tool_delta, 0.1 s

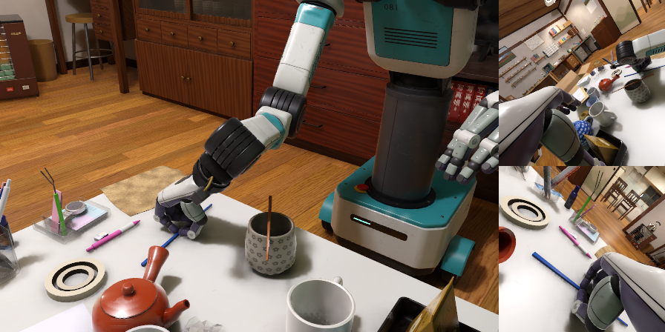R -121 453 615, -1 100 0, -89 0 46, 0, tips 18 39 103, 20 54 102, 7 33 79, -8 29 71, -16 30 62. L 276 224 437, -28 96 -10, 90 29 32, 93, tips 15 10 122, 21 -103 119, 4 -105 123, -13 -106 119, -28 -102 98. Camera 817, 0 45 89, 100 -1 0

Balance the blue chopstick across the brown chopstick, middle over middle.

R499500499500500500501t501503499i500498499m500499497r500499496l501500499 L500500500
